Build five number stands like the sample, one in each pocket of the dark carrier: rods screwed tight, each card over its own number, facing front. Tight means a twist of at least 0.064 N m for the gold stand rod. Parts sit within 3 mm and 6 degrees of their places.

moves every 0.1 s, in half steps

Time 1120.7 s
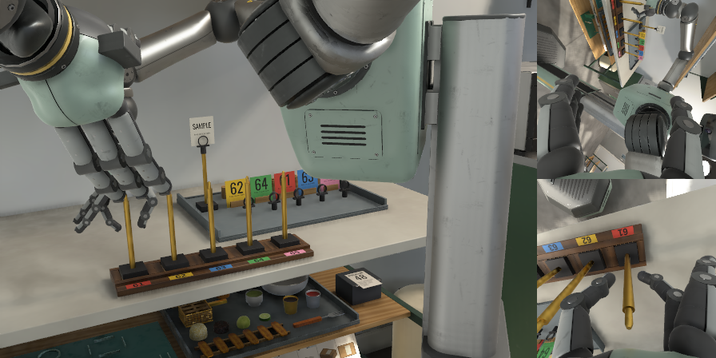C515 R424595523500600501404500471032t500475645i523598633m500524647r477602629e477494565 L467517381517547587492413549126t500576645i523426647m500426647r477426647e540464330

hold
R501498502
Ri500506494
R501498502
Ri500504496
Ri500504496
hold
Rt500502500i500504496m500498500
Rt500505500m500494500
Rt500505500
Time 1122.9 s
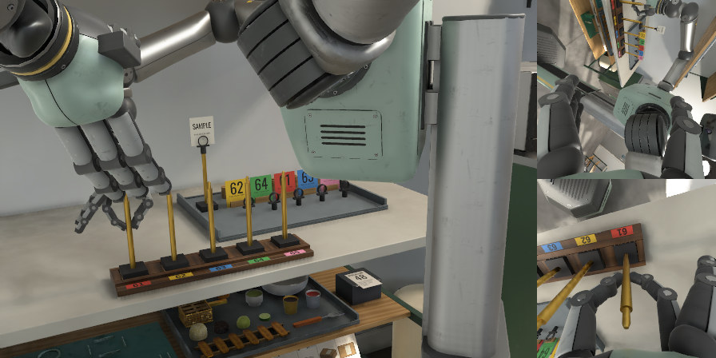C515 R423595523500600501404500471005t500488644i523596634m500510646r477597634e477494565 L467517381517547587492413549126t500576645i523426647m500426647r477426647e540464330

Rt500529482i500493505m500456467r500494505
Rr500493505
Ri500496503r500494504
Ri500495503
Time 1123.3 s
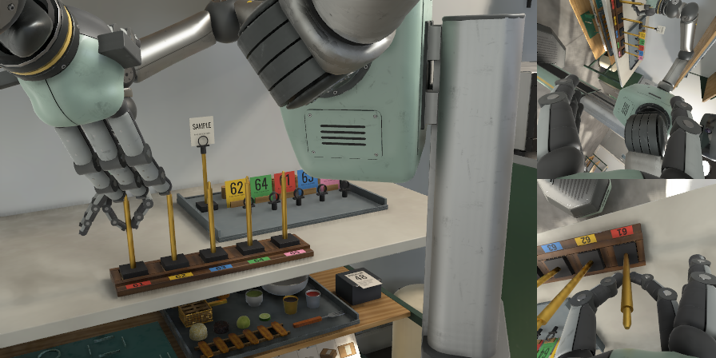C515 R423596523500600501404500471005t500488644i523590639m500511646r477590639e477494565 L467517381517547587492413549126t500576645i523426647m500426647r477426647e540464330

Rr500496502
Ri500499501r500496502
Ri500498501r500496502
Rr500495502
Ri500499500r500495502
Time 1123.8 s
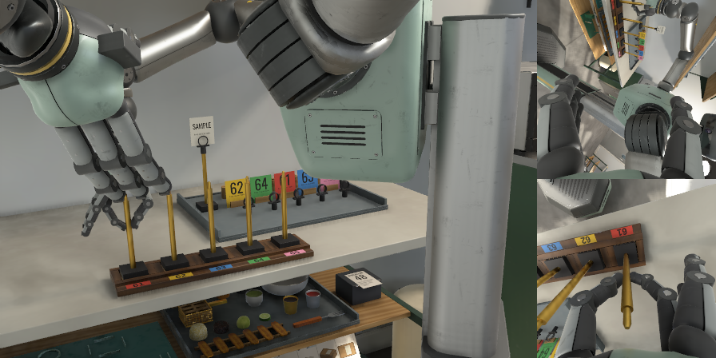C515 R423595523500600501404500471005t500488644i523585643m500511646r477583643e477494565 L467517381517547587492413549126t500576645i523426647m500426647r477426647e540464330

Ri500499500r500495502
Ri500498501r500496502
Ri500496502
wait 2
R503496501500504500500
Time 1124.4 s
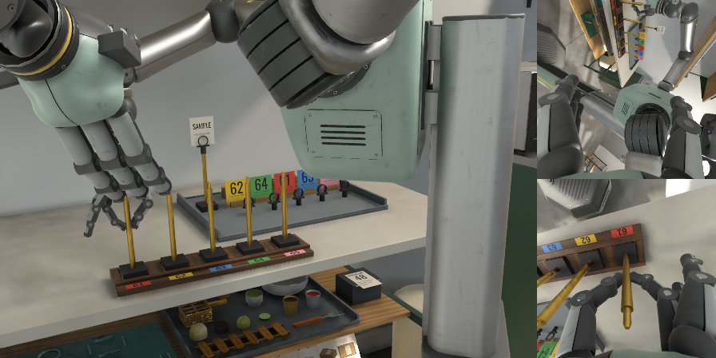C515 R423595523500600501404500471005t500488644i523581644m500511646r477577645e477494565 L467517381517547587492413549126t500576645i523426647m500426647r477426647e540464330

R503496501500512500500i500498501e499496498
R503496501500516500500
R503496501500516500500
R503498503499516498500
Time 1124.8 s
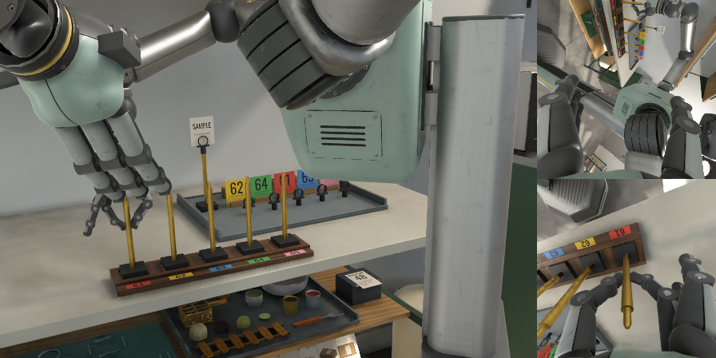C515 R423595523500600501402500481005t500488644i523579645m500511646r477577645e477494565 L467517381517547587492413549126t500576645i523426647m500426647r477426647e540464330

R503498503500512500500
R503498503500508500500
hold
R503498501500502500500
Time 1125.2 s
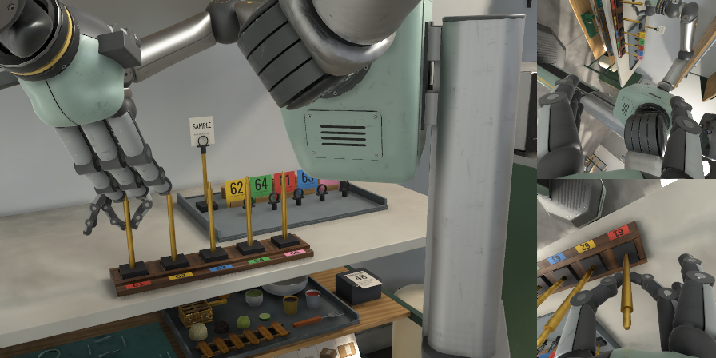C515 R423595524500600500401500487005t500488644i523579645m500511646r477577645e477495565 L467517381517547587492413549126t500576645i523426647m500426647r477426647e540464330

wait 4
Rt500516492m500475487
Rt500499500m500499500
Rm500500501
Rm500501500
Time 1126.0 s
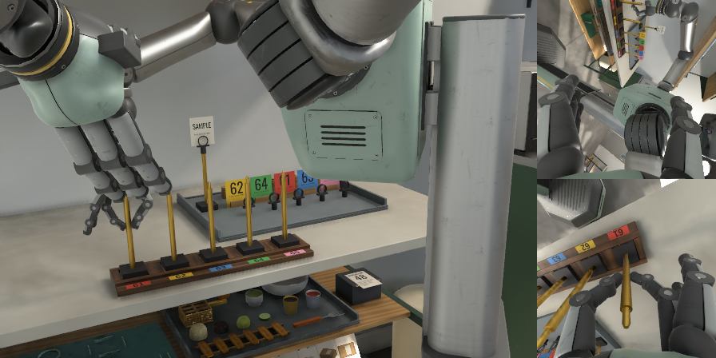C515 R423595523500600501401500487009t500486645i523579645m500513647r477577645e477495565 L467517381517547587492413549126t500576645i523426647m500426647r477426647e540464330

Rt500500499
Rm500500499
Rt500496499i500502499m500504499r500502499
Rt500491500i500512493m500509499r500513493
Rt500490501i500517490r500514492
Rt500494501i500516489m500505500r500514492
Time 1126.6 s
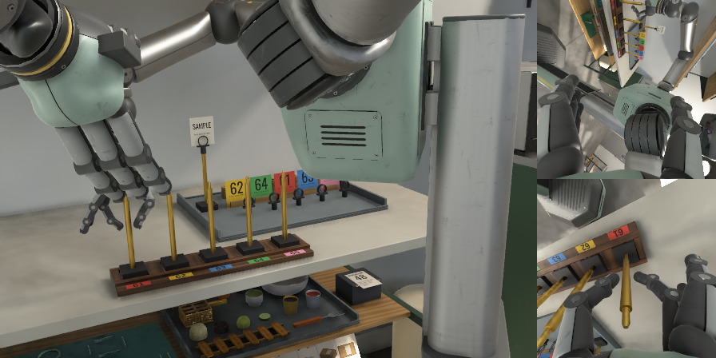C515 R423595523500600501401500488023t500479644i523589640m500519646r477587641e477495565 L467517381517547587492413549126t500576645i523426647m500426647r477426647e540464330

Rt500498501i500511492r500513491
Rr500511492
Rr500508494
Ri500504496
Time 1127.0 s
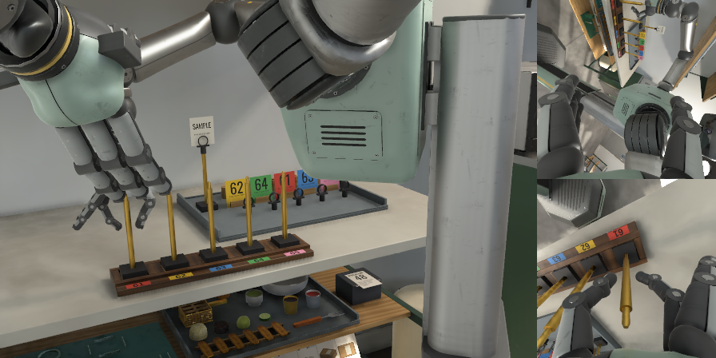C515 R423595523500600501401500487027t500477645i523600632m500521646r477602630e477495565 L467517381517547587492413549126t500576645i523426647m500426647r477426647e540464330

Ri500503497
Ri500503497r500501499
Ri500503498r500502498
R503498501500496500500t500498500m500503501
R503498501500488500500i500504497
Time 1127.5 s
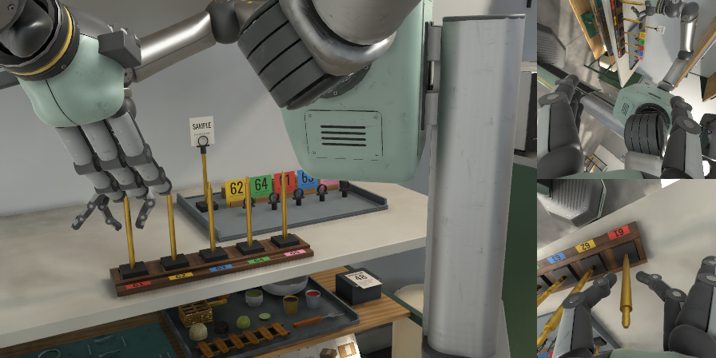C515 R423595523500600501401500485028t500476645i523601631m500522647r477601631e477495565 L467517381517547587492413549126t500576645i523426647m500426647r477426647e540464330

R503500501498472501500i500502498
R503500501498454501500m500501500
R503498501500436500500i500501499e497482493
R504498500500420500500
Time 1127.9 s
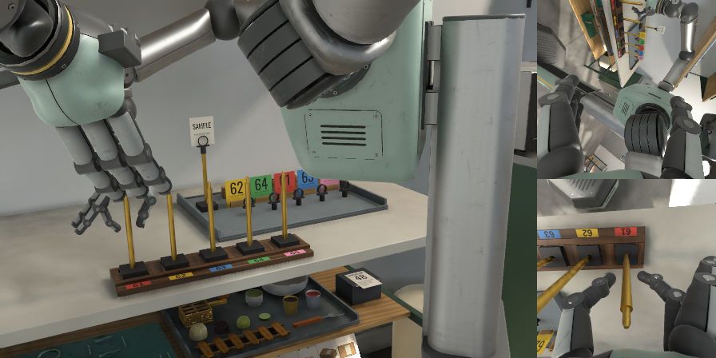C515 R423595523500600500414500449031t500475645i523601631m500524647r477601631e477493564 L467517381517547587492413549126t500576645i523426647m500426647r477426647e540464330

R504498500500410500500i500503497
R503498501500408500500e495476489
R501498502500408500500
R503498501500408500500
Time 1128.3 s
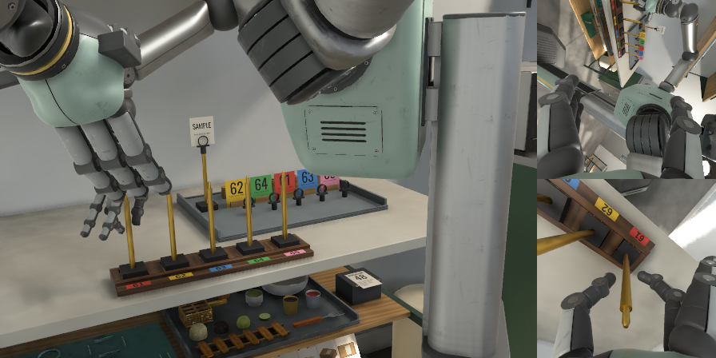C515 R423595523500600500467500406031t500475645i523600631m500524647r477601631e476488562 L467517381517547587492413549126t500576645i523426647m500426647r477426647e540463330

R503500503500406500500e499476487
R503498501498408501500
R513498505498418501500
R530498513500442500500e515498524
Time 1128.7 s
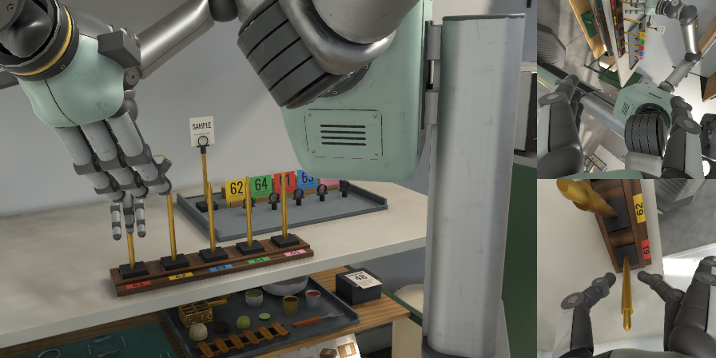C515 R425595524500600500529500404031t500475645i523600631m500524647r477601631e477483560 L467517380517547587492413549126t500576645i523426647m500426647r477426647e540464330

R544500520500464500500
R552500523500478500500
R554500522501486502500
R555498522500488500500
